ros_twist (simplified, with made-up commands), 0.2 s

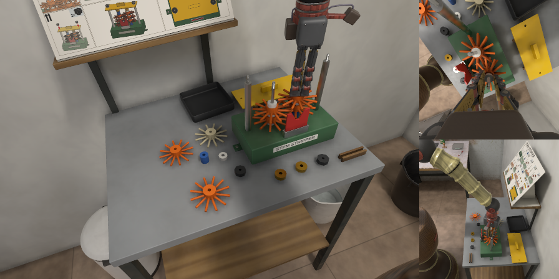R 621 -49 158, 0 0 -100, 94 -34 0, 21. Base. Camera 125 263 545, 70 -9 -71, -24 -97 -11

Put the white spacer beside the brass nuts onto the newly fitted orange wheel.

twist: {linear: {x: 0.002, y: 0.000, z: -0.001}, angular: {x: 0.00, y: 0.00, z: 0.00}}
gripper: {position: 0.039}
cmd_vel: {linear: {x: 0.000, y: 0.000}, angular: {z: 0.00}}
